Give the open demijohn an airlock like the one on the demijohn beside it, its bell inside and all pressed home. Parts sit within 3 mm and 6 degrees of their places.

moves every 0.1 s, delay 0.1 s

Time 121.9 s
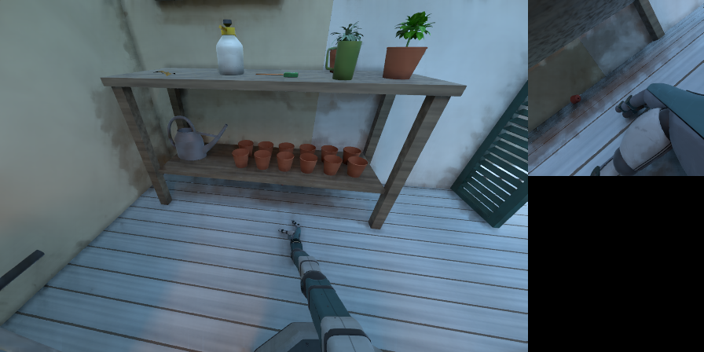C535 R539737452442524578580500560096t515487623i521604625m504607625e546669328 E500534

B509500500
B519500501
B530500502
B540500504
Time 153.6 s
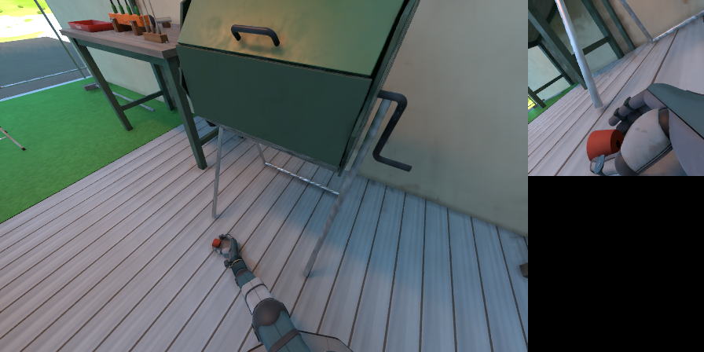C546 R442734358410524537538500593048t516511624i521574626m504574626e505654267 E569546

Rt499496500
hold
hold
hold
R499489500
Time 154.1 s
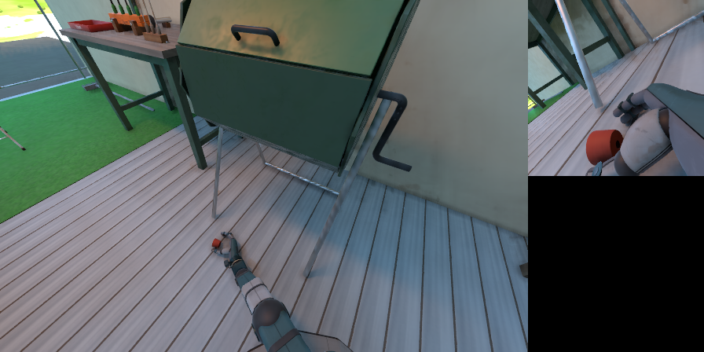C546 R442734358410524537538500593078t515500625i521593625m504594625e505654267 E569546

R499476500
R500461498500500499500
R502456494499499497500
R505458488498499494500
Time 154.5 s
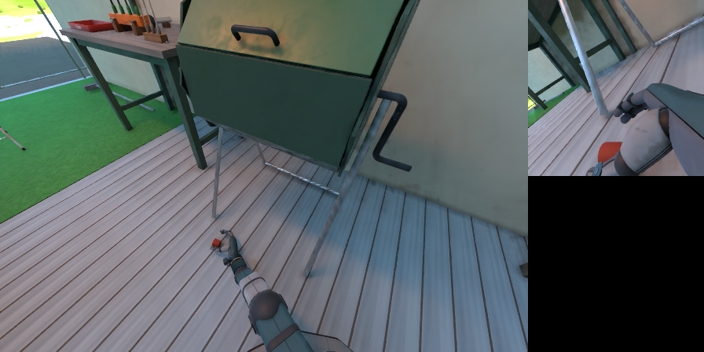C546 R443726358410524537538500593078t515500625i521593625m504594625e503642271 E569546

R509467481496498490500
R512475478496498487500
R514479477496497487500
R514484476495497486500
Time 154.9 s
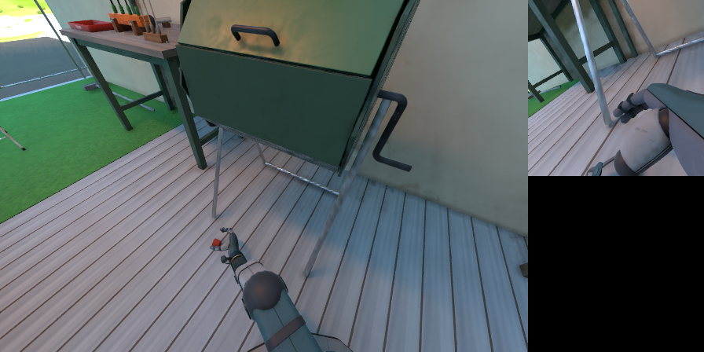C546 R447712351413537534536499593078t515500625i521593625m504594625e502616274 E569546

R513485476495496486500
R514487477496496486500
R516487477496496486500
R519487477496496486500
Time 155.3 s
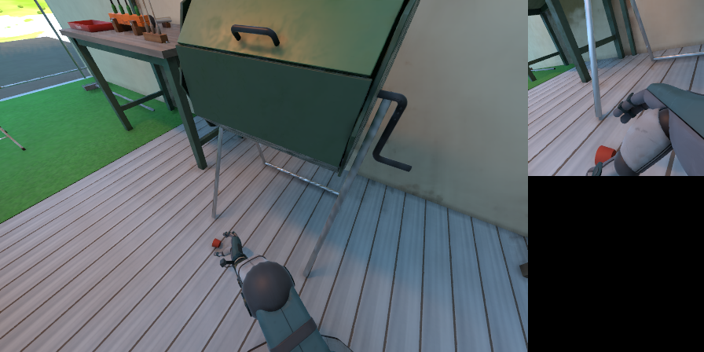C546 R453707343420553528532499595078t515500625i521593625m504594625e503598272 E569546

R520487477496496487500
R520489478497495487500
R521489480497495487500
R522489480497495487500
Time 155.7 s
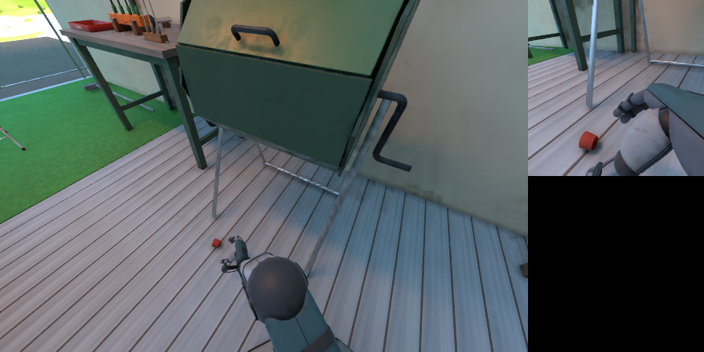C546 R462701332431570520525498597078t515500625i521593625m504594625e507584269 E569546

R522490479497495487500
R523491480497495488500
R524491481497495488500
R524492481497495488500
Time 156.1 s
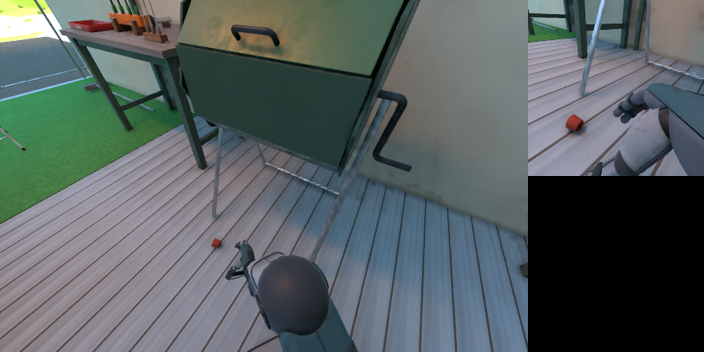C546 R472698324443581512518498598078t515500625i521593625m504594625e511573265 E569546

R524493482496495488500
R525494482497495489500
R526493482497495489500
R528494482497495490500
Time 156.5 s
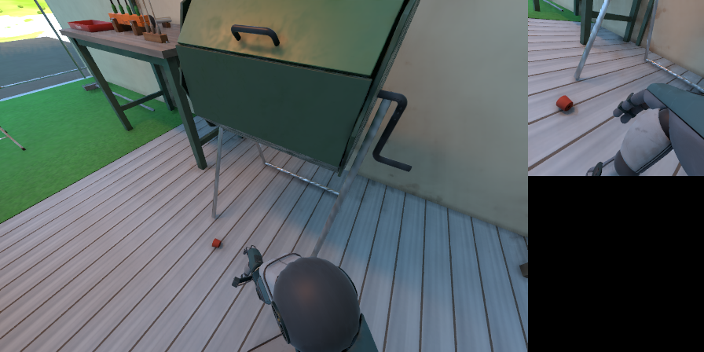C546 R482695317455589505511500599078t515500625i521593625m504594625e517565261 E569546

R529494483498495490500
R530494485498495490500
R531494487498495490500
R533495487499496491500
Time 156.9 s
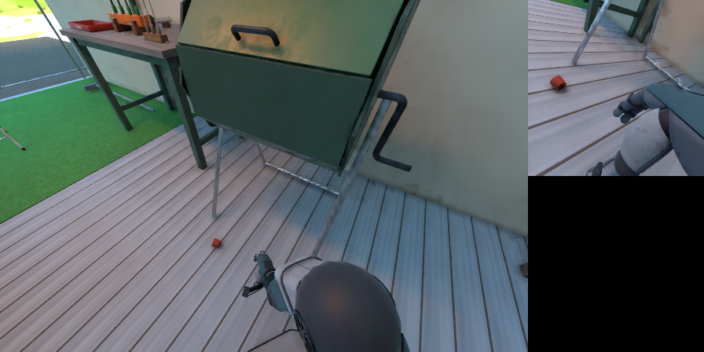C546 R495693308470595499503502600078t515500625i521593625m504594625e522558257 E569546

R534495488500496492500
R534495490501497492500
R535496491501497492500
R537497493502498492500
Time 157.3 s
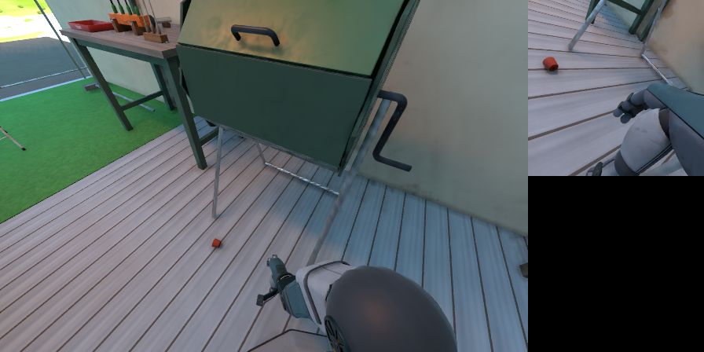C546 R509691303481598498498502600078t515500625i521593625m504594625e529554255 E569546

R537498495502498492500
R537497496501499492500
R538496496500499492500
R539496496500500492500
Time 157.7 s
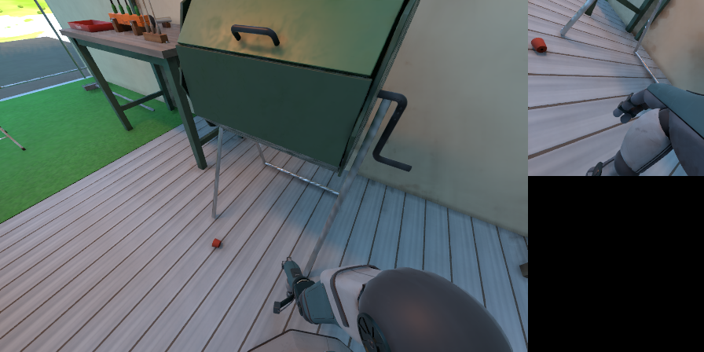C546 R524690300492600500495500600078t515500625i521593625m504594625e536551253 E569546

R539497497501500492500
R540496498501501492500
R540496499500501492500
R541496500499501492500
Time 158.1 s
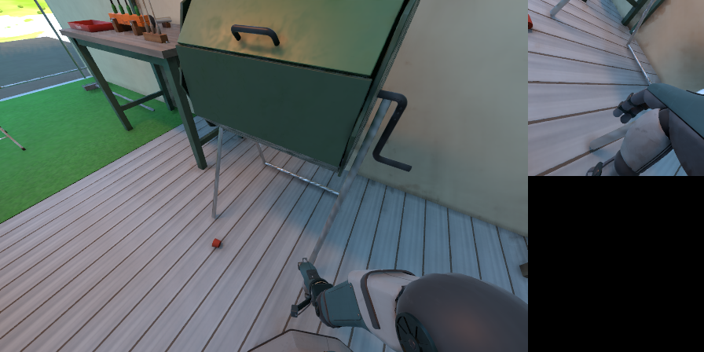C546 R540688299503600501495500600078t515500625i521593625m504594625e544549251 E569546

R540497502499501493500
R537498502499501493500
R533499501499501494500
R526500501500501495500
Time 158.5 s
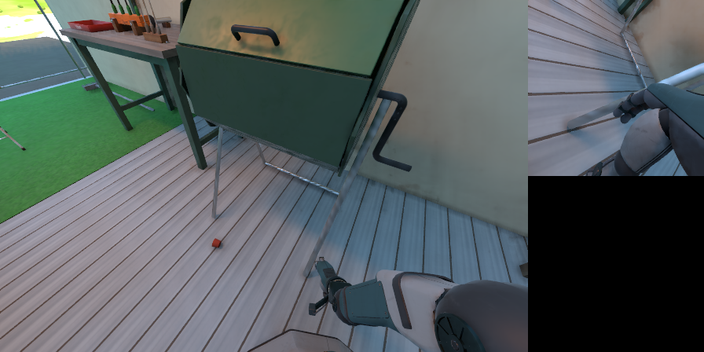C546 R556687299513599499496501600078t515500625i521593625m504594625e551548250 E569546

R519500501500500497500
R511500500500500498500
R505500500
hold
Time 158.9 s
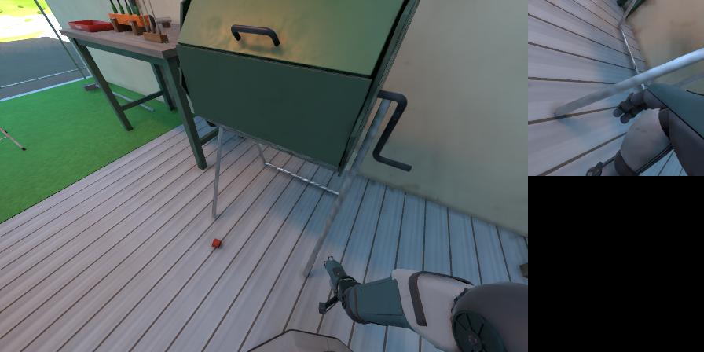C546 R563687300518598499497502600078t515500625i521593625m504594625e554549249 E569546

hold
E498501
E490505
E478511
E474513
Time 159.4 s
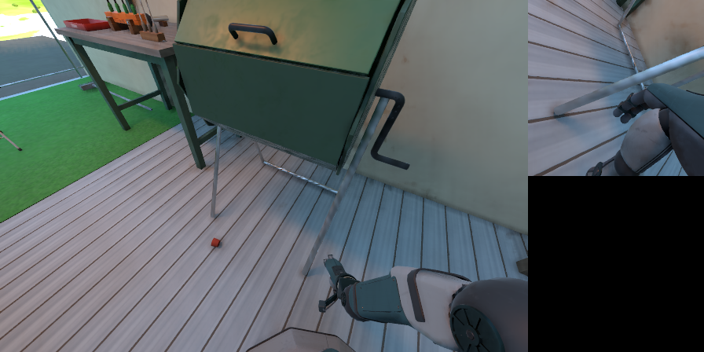C547 R563687301518598499495502600078t515500625i521593625m504594625e554549251 E568546

hold
hold
hold
hold
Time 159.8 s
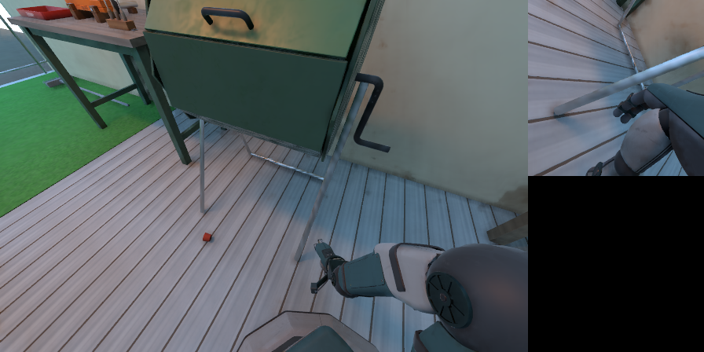C549 R557686306518598501487502599078t515500625i521593625m504594625e552548255 E563548

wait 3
B500500498
B500500492
B500500481
B500500468
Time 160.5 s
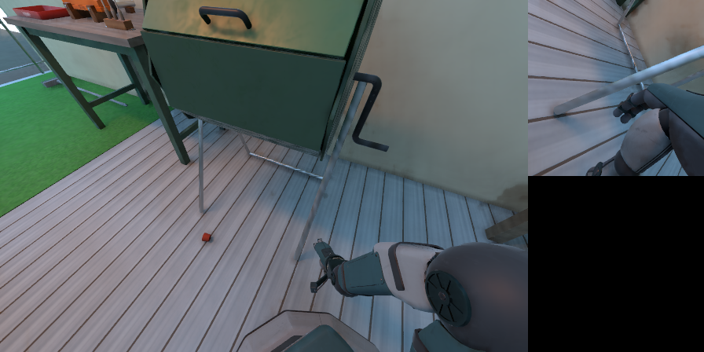C549 R557686306518598501487502599078t515500625i521593625m504594625e552548255 E563549

R501500500 B500500456
B500500446
B500500437
B500500430
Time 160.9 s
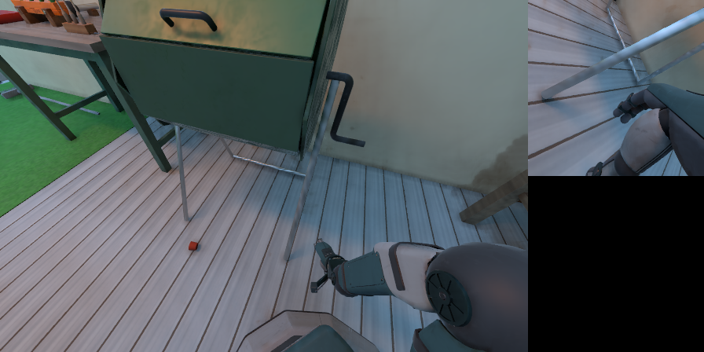C549 R557686306518598501487502599078t515500625i521593625m504594625e552548255 E563549

B500500424
R501500499 B500500420
B500500418
B500500417
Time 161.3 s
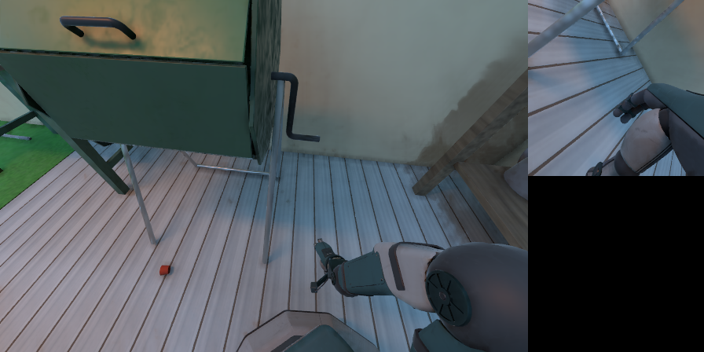C549 R557686306518598501487502599078t515500625i521593625m504594625e552548255 E563549

B500500419
B500500422
B500500427
B500500433
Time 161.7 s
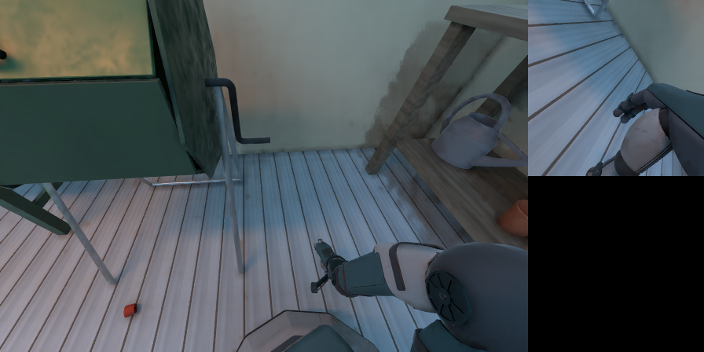C549 R557686306518598501487502599078t515500625i521593625m504594625e552548255 E563549

B500500442
R500500500 B500500452
B500500462
B500500473
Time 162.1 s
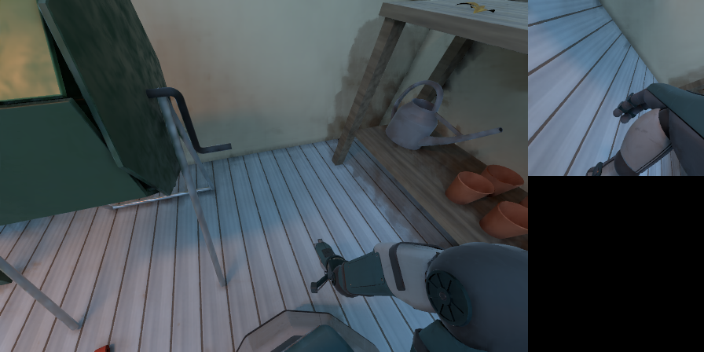C549 R557686306518598501487502599078t515500625i521593625m504594625e553548255 E563549

R500499500 B500500486
R499499501
hold
R500500500
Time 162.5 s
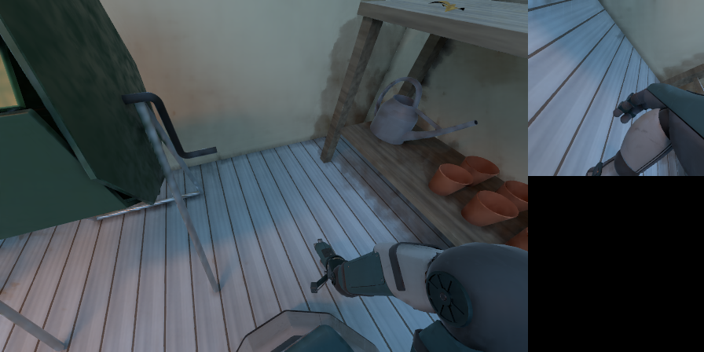C549 R557686306518598501487502599078t515500625i521593625m504594625e552548255 E563549

hold
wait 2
B499500500
B496500500
B490500500
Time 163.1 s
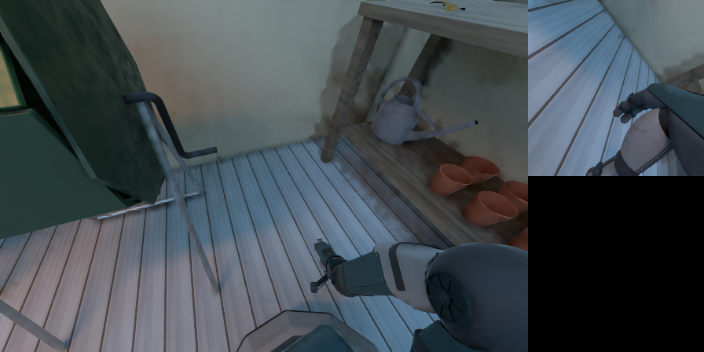C549 R557686306518598501487502599078t515500625i521593625m504594625e552548255 E563549

B485500500
B480500500
B475500500
B469500500
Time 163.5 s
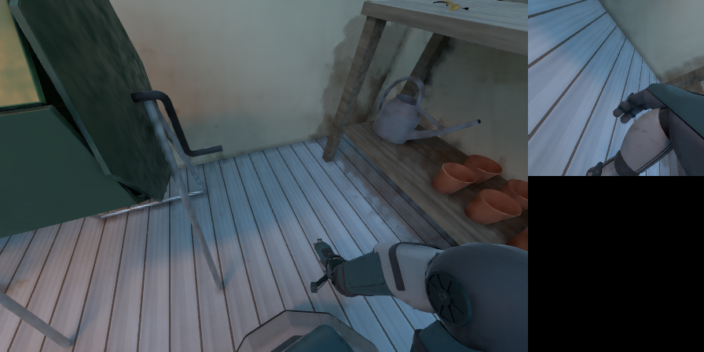C549 R556686306518598501487502599078t515500625i521593625m504594625e552548255 E563549

B465500500
B460500500
B456500500
B451500500
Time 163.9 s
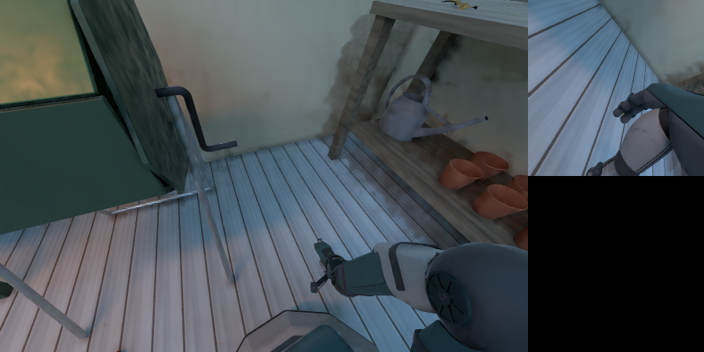C549 R556686306518598501487502599078t515500625i521593625m504594625e552548255 E563549

B447500500
B443500500
B440500500
B436500500
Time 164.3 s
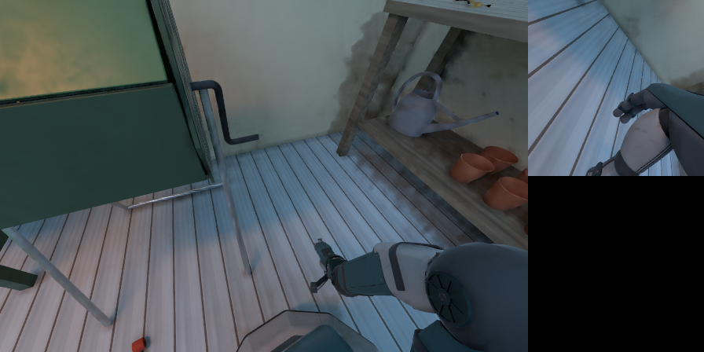C549 R557686306518598501487502599078t515500625i521593625m504594625e552548255 E563549

B433500500
B430500501
B428500501
B427500500
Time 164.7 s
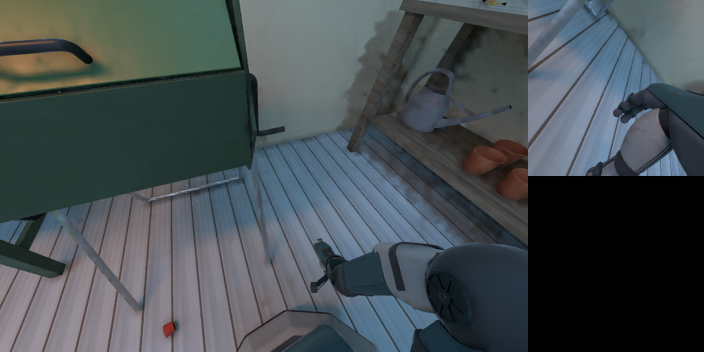C549 R557686306518598501487502599078t515500625i521593625m504594625e549548254 E563549

B425500500
B423500500
B422500501
B422500500
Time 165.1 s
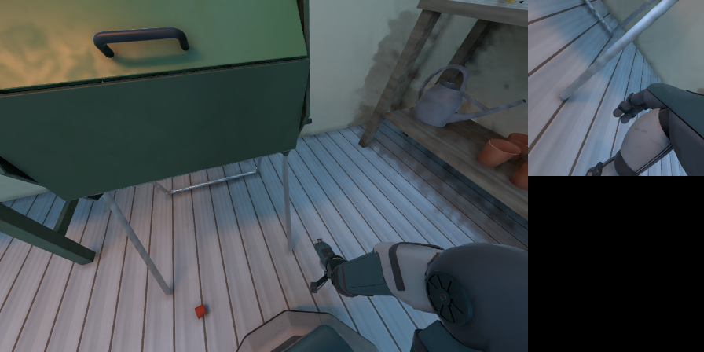C549 R557686306518598501487502599078t515500625i521593625m504594625e549548253 E563549

B422500500
B421500500
B421500501
B422500501
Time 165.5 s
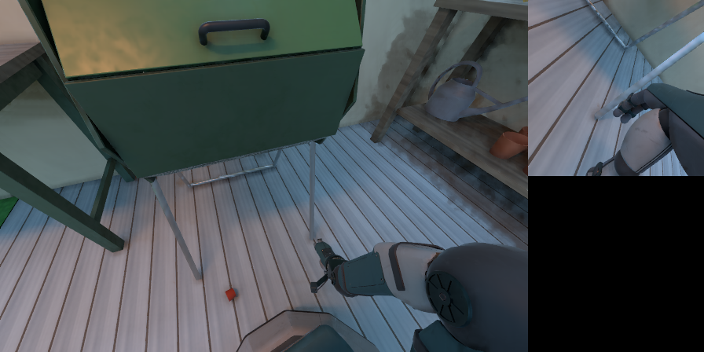C549 R557686306518598501487502599078t515500625i521593625m504594625e552548255 E563549

B423500501
B425500500
B427500500
B430500500
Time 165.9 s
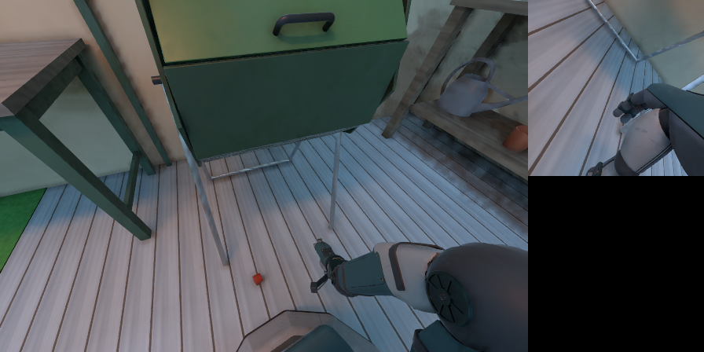C549 R557686306518598501487502599078t515500625i521593625m504594625e552548255 E563549

B432500500
B434500500
B437500500
B441500501
